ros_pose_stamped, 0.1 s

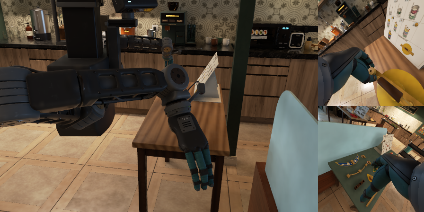R 362 -445 1053, 14 5 -99, 26 -96 -1, 96, tips 15 -12 123, 21 106 124, 4 106 125, -13 107 122. L 350 749 975, 0 0 -100, -13 -99 0, 24, tips 15 -27 125, 24 -66 125, 6 -66 125, -10 -40 66. Base. Camera 262 -990 1438, 1 93 -38, 100 -1 0
right_pose: {position: {x: 0.3623, y: -0.4451, z: 1.0535}, orientation: {x: -0.989, y: -0.132, z: -0.071, w: 0.016}}
right_gripper: {position: 0.0960}
right_thumb: {thumb_x: 0.0150, thumb_y: -0.0119, thumb_z: 0.1231}
right_index: {index_x: 0.0211, index_y: 0.1056, index_z: 0.1242}
right_middle: {middle_x: 0.0040, middle_y: 0.1062, middle_z: 0.1253}
right_ring: {ring_x: -0.0125, ring_y: 0.1067, ring_z: 0.1216}
left_pose: {position: {x: 0.3501, y: 0.7492, z: 0.9753}, orientation: {x: -0.998, y: 0.064, z: 0.001, w: 0.000}}
left_gripper: {position: 0.0239}
left_thumb: {thumb_x: 0.0152, thumb_y: -0.0271, thumb_z: 0.1247}
left_index: {index_x: 0.0237, index_y: -0.0659, index_z: 0.1252}
left_middle: {middle_x: 0.0064, middle_y: -0.0662, middle_z: 0.1253}
left_ring: {ring_x: -0.0097, ring_y: -0.0399, ring_z: 0.0657}
base: {forward: 0.0000, left: 0.0000, turn_left: 0.000}

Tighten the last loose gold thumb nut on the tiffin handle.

right_pose: {position: {x: 0.3622, y: -0.4453, z: 1.0536}, orientation: {x: -0.989, y: -0.132, z: -0.070, w: 0.016}}
left_pose: {position: {x: 0.3503, y: 0.7482, z: 0.9754}, orientation: {x: -0.995, y: 0.099, z: 0.001, w: 0.000}}
left_gripper: {position: 0.0065}
left_thumb: {thumb_x: 0.0161, thumb_y: -0.0380, thumb_z: 0.1223}
left_index: {index_x: 0.0227, index_y: -0.0619, index_z: 0.1242}
left_middle: {middle_x: 0.0064, middle_y: -0.0612, middle_z: 0.1233}
left_ring: {ring_x: -0.0097, ring_y: -0.0399, ring_z: 0.0628}
base: {forward: 0.0000, left: 0.0001, turn_left: 0.000}
